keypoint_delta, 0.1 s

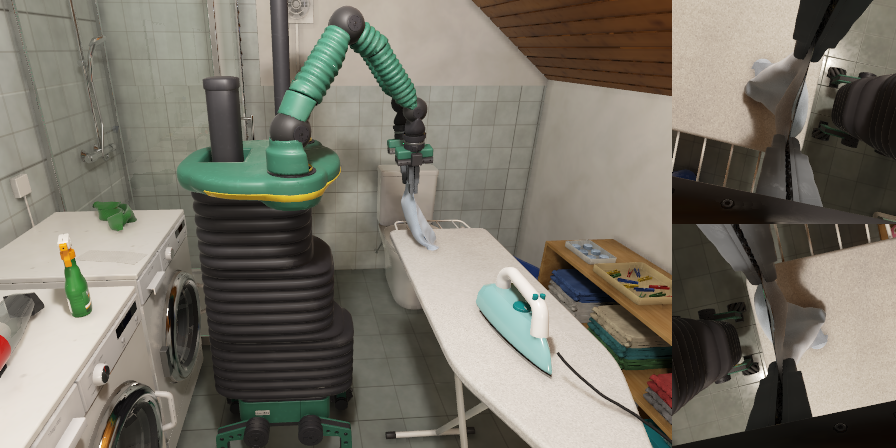R 254 429 1345, 7 99 14, 99 -8 7, 2. L 248 428 1448, 10 99 -13, -99 9 -7, 2. Base. Camera 1524, 0 38 92, 100 0 0

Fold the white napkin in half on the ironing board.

R476506498503499499494501499 L476507499503500501494501500 B500500500
